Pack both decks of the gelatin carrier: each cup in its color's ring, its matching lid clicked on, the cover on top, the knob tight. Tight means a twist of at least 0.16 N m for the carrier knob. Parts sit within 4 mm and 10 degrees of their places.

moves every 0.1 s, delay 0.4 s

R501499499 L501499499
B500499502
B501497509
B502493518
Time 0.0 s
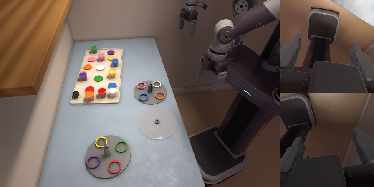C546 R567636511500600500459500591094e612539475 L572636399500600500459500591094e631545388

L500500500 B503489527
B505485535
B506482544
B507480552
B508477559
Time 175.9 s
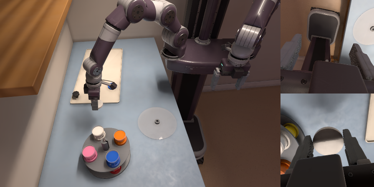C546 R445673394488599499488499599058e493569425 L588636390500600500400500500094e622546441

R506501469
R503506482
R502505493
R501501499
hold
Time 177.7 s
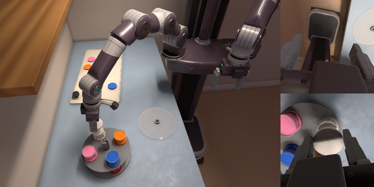C546 R448670368488599499488500599058e496577413 L588636390500600500400500500094e623546441

R501517500
R501512501
R502509502
R502508501
R502507501
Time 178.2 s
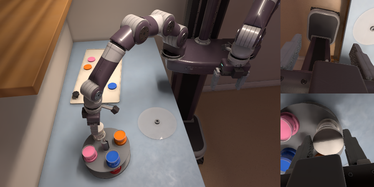C546 R448679368488599499488500599058e494583411 L588636390500600500400500500094e623546441

R502509501
R501510500
hold
hold
hold
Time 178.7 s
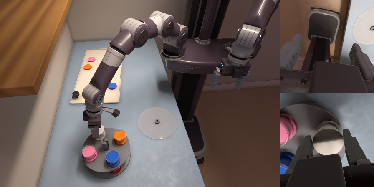C546 R449682368487599498488500599058e494584410 L588636391500600500400500500094e622546441

R501506500
R501503501501500500516
R501502500
R501502500500500500500
hold
R502495502
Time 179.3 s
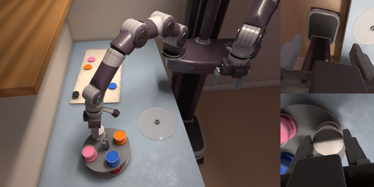C546 R449682368487599499488499599075e494585410 L588636391500600500400500500094e622546441

R502488502
R500481504
R496477517
R491478532500501500500
R486486546
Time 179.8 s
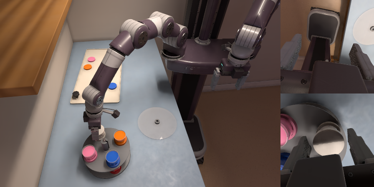C546 R449681368487599499488500599074e494584410 L588636390500600500400500500094e623546441

R484496553500502501500
R483502554
R482504553501502502500
R483505554501502502500
R484504555
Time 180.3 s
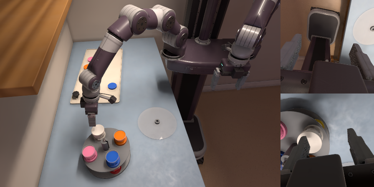C546 R442674388486599498490501600074e492573421 L588636391500600500400500500094e623546441

R484505557500502501500
R484506557500502501500
R484506556501502502500
R485506555501502502500
R485507555501502502500
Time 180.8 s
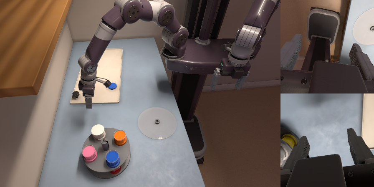C546 R433677416485599498493501600074e487570436 L588636390500600500400500500094e622546441

R485507555501502501500
R485505556500502502500
R485504556500502502500
R485505557501502502500
R484505557501502502500
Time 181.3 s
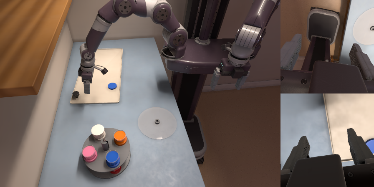C546 R425680442482598499496500600074e481572451 L588636390500600500400500500094e623546441

R483506556501502502500
R483506556501502501500
R483506556501502501500
R484505555501502502500
R484505555501502502500
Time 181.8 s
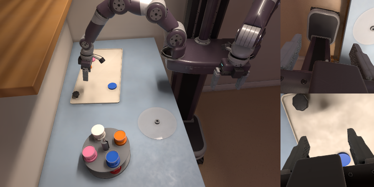C546 R417683471480598499499501600074e476577468 L588636391500600500400500500094e623546441

R484505555500502502500
R484506555500502502500
R483508553501502502500
R485511547501502502500
R488513539501502502500
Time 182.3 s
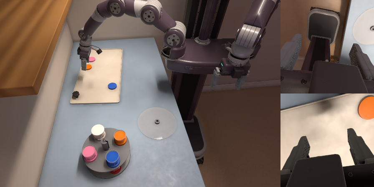C546 R408687500478598500502501600074e473587484 L588636391500600500400500500094e623546441

R492514527
R496514516
R499508506
R500502501
hold
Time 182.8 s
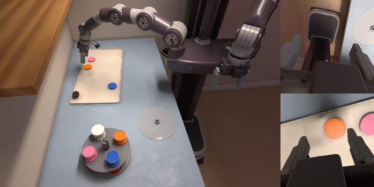C546 R401693523477597501505501600074e471606496 L588635391500600500400500500094e623546441

hold
hold
hold
hold
R501499498
hold
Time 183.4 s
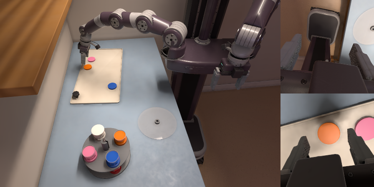C546 R400695524476597501505500600074e471609497 L588636391500600500400500500094e623546441

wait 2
R502510500
R502521500
R501528499
R500527499
R501521499
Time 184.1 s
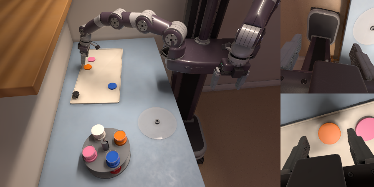C546 R400695523476597501505500600074e471610497 L588636391500600500400500500094e623546441

R501513500500501501500
R501507500
R501504500
hold
hold
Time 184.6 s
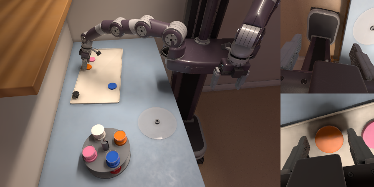C546 R400709523476597501505500600074e471623496 L588635391500600500400500500094e623546441

R502499499
R502499499500500500469
hold
hold
hold
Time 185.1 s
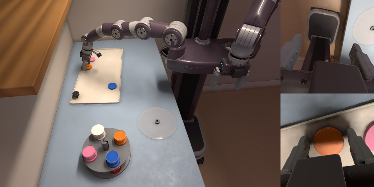C546 R400711524476597501506500600074e471625497 L588636391500600500400500500094e623546441

R503498495
R506495488
R511491476
R518488464
R523486455
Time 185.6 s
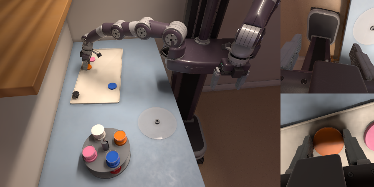C546 R400711523476597501506500600058e471624496 L588636391500600500400500500094e623546441

R524485451
R524485449
R525485449
R525485449
R525484449
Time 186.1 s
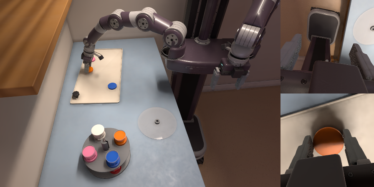C546 R408706507475597502506500600058e471601487 L588636391500600500400500500094e623546441

R524484449
R523485450
R522485450
R523484449
R522484449
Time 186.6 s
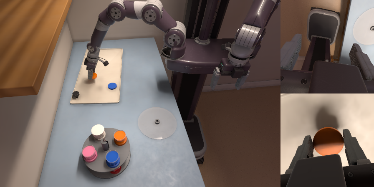C546 R420698481475597502506500600058e475584472 L588636391500600500400500500094e623546441

R522485449
R522486449
R523486448
R524486448
R524486448
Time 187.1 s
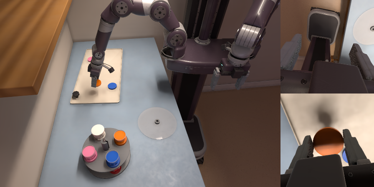C546 R433690452475597502506500600058e483574456 L588636391500600500400500500094e622546441

R524486449
R524485449
R523485449
R523485449
R523486450
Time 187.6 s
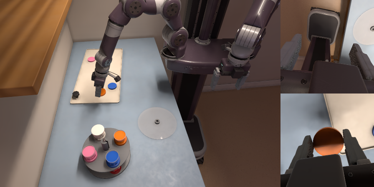C546 R445683425475597502506500600058e495569441 L588636390500600500400500500094e622546441

R523486451
R523485451
R523483451
R524484450
R524485449
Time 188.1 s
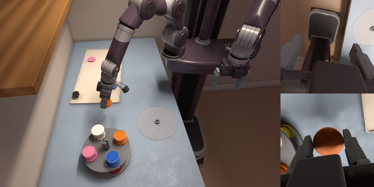C546 R456676401475597502506500600058e505567428 L588636390500600500400500500094e622546441

R522488451
R520493455
R516498465
R511504477
R506505489
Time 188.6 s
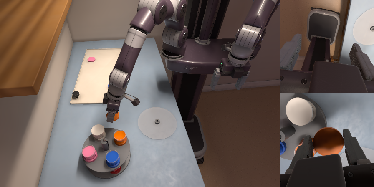C546 R468669376475597502506500600058e512568417 L588636390500600500400500500094e622546441

R503502496
hold
hold
R501499501
hold
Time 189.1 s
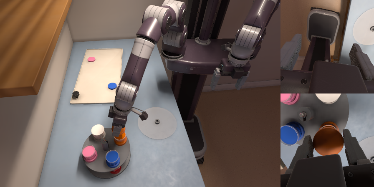C546 R474670362476597501506500600058e514572410 L588636390500600500400500500094e622546441

hold
R501499503
hold
hold
hold
hold
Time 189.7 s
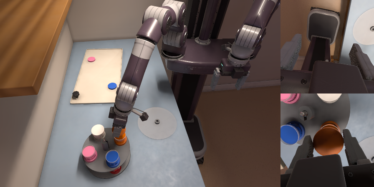C546 R474670362476597501506500600058e514572410 L588636390500600500400500500094e622546441

R501507501
R501516501
R501520501
R501519500
R501514501
R501510502
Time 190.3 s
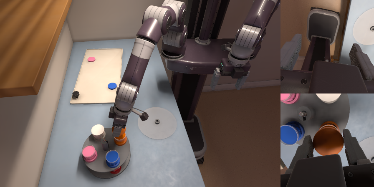C546 R474673362476597501506500600058e514574409 L588636390500600500400500500094e622546441

R501508501
R501508501
R501507501
R501509501
hold
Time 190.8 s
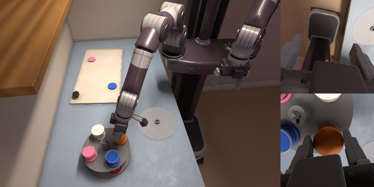C546 R474681362476597501506500600058e513579407 L588636390500600500400500500094e622546441

hold
R500506502
R500504502501500499516
R500503502
hold
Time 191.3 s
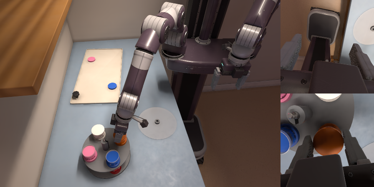C546 R474681362475597501506501600058e513580407 L588636391500600500400500500094e622546441

hold
hold
hold
R502496501
R502489501
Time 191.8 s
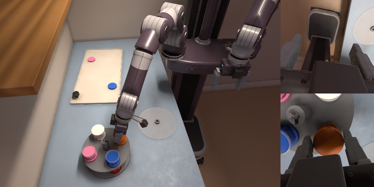C546 R474682362476597502506500600074e512580407 L588636390500600500400500500094e622546441

R501481504
R498477517500497498500
R495479532500495495500
R494489545500492490500
R493500553500489487500
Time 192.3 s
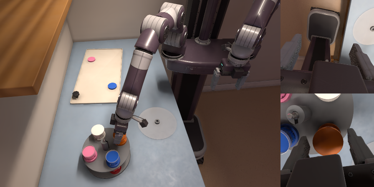C546 R474678363476597501505500600074e513577408 L588636390500600500400500500094e623546441

R493507555501487486500
R492510555502487488500
R492510555502487492500
R492508556501488497500
R492508556501488500500
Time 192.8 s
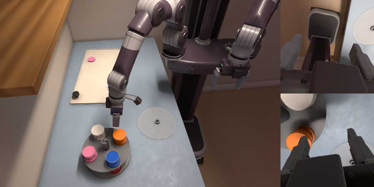C546 R470675385493600499489501599074e506568422 L588636391500600500400500500094e622546441

R491509557501487500500
R490509558501487500500
R489508558501487501500
R489508557501487501500
R489508557501488501500
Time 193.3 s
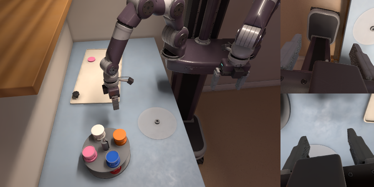C546 R465681417500600499464501593074e499566436 L588636390500600500400500500094e622546441

R490508556500488502500
R490508555498487505500
R487509553495487508500
R486510551494488510500
R488512545493489511500
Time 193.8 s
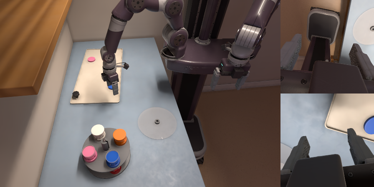C546 R459685443499600498446501584074e493567452 L588636390500600500400500500094e622546441

R491514538494490510500
R495514527496494506500
R497513516498497503500
R498508507
hold
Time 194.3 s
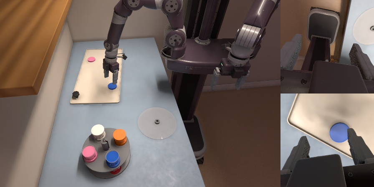C546 R453691467485598484429501570074e495574471 L588636391500600500400500500094e622546441

hold
hold
hold
hold
R501499499
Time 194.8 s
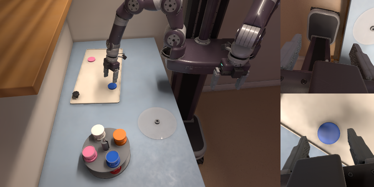C546 R452695471484597482427500568074e495579474 L588636391500600500400500500094e622546441

hold
R501499499
hold
hold
R500511501
R500523501
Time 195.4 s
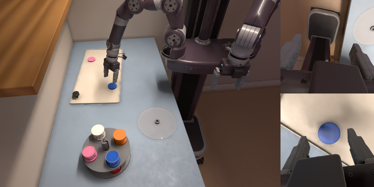C546 R452695471483597482427500569074e495579474 L588636391500600500400500500094e622546441

R500529501
R500528501
R502521501
R502513501
R501507500
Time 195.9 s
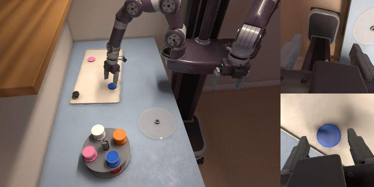C546 R451705471484597482427501568074e492586474 L588636391500600500400500500094e622546441

R501505500
hold
R501501500
hold
R501499500500500500469
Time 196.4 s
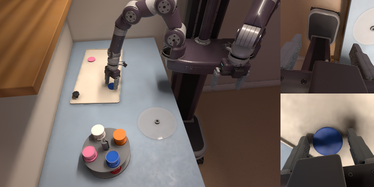C546 R451711471484597482427500568074e491592475 L588636391500600500400500500094e623546441

hold
hold
hold
R501498500
R501491499
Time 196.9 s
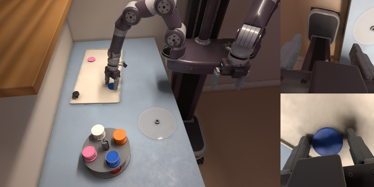C546 R451711471484597482427500569058e491593475 L588636391500600500400500500094e622546441

R500482497
R498472486500499500500
R497468473500498500500
R495470460500498500500
R494476451500497500500
R494480447499497500500
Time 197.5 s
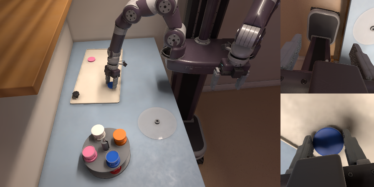C546 R451706470483597482427500569058e492587473 L588636391500600500400500500094e622546441

R495482446499497500500
R497482446499497500500
R500483445499496500500
R502483445
R502483446499497500500
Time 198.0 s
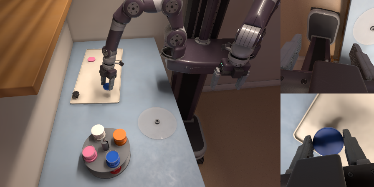C546 R448693448484597483425499566058e492576458 L588636391500600500400500500094e622546441

R503482446499496499500
R505482446499497499500
R506483447499497500500
R506483446499497500500
R507483446499497500500
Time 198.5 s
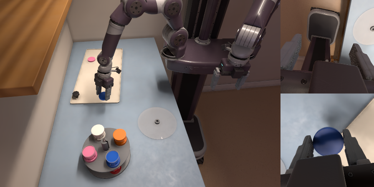C546 R448684420485597482421499561058e493570442 L588636390500600500400500500094e622546441

R508483446499497500500
R510483446499496500500
R512483447
R515484447499497500500
R517485447499497500500
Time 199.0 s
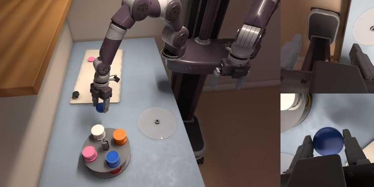C546 R451676391486597481418499557058e497568428 L588636390500600500400500500094e622546441

R518484448499497500500
R519483449499497500500
R520485450499496500500
R521490451499496500500
R520501458499497500500
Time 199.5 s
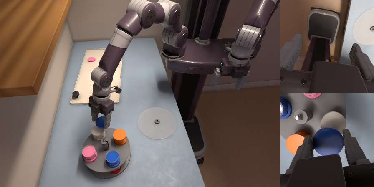C546 R458667361487597480415499552058e503571416 L588636390500600500400500500094e623546441

R517511467499498500500
R511515480
R506515492499499500500
R502509499
hold
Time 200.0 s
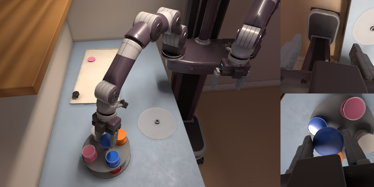C546 R467665339488597480412499548058e507580403 L588636390500600500400500500094e622546441

hold
hold
hold
hold
hold
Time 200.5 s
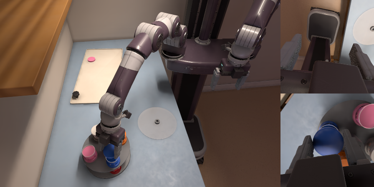C546 R469670335488597479412500547058e507583401 L588636390500600500400500500094e623546441

R501498502
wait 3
R501508501
R501516501
R501521501
R501519501
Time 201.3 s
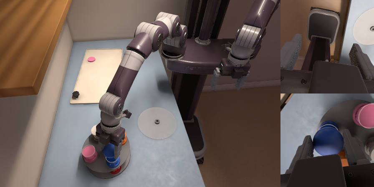C546 R469670335488597479412500547058e507583402 L588636390500600500400500500094e623546441

R501515501
R501510501
R501508501
R501507501
R501507501
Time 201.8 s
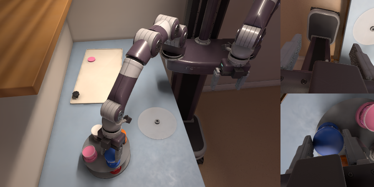C546 R469680335489597479412500547058e506589400 L588636390500600500400500500094e623546441

R501509502
R501509502
hold
hold
R501506502
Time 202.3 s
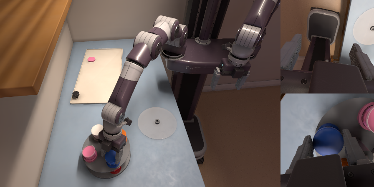C546 R469682335488597478412500547058e506591399 L588636391500600500400500500094e622546441

R501503502501500499516
hold
R500499500
hold
R502495502
R502488501
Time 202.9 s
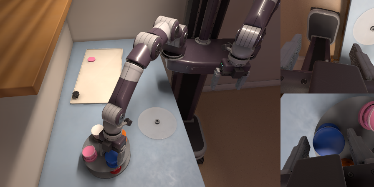C546 R469683335488597479412500547074e506592399 L588636390500600500400500500094e622546441

R501478501
R500466506500503500500
R497459516501506499500
R492466532502509499500
R487480546503511498500
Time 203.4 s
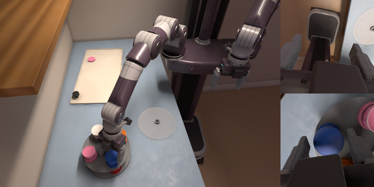C546 R469677335488597479412500548074e506588400 L588636390500600500400500500094e623546441

R484494554503512498500
R483501557503512498500
R483505559503512498500
R484505559503513498500
R485505559503513498500
